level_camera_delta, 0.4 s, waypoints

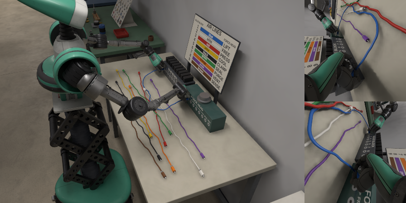R 199 942 1241, 51 84 18, -34 1 94, 0, tips 19 35 106, 20 56 108, 6 45 63, -10 43 56, -22 42 51. L 61 942 1612, 51 83 23, -30 -8 95, 0, tips 19 -35 106, 21 -55 108, 7 -45 63, -10 -43 56, -22 -42 51. Base. Camera 982, 0 61 79, 100 0 0

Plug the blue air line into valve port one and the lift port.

R497501499500500500501t499507497i501492496m500500501r500499500l500500500 L500500498500500500500t499491496i500510495m500500501r500500501l500500500 B500500500
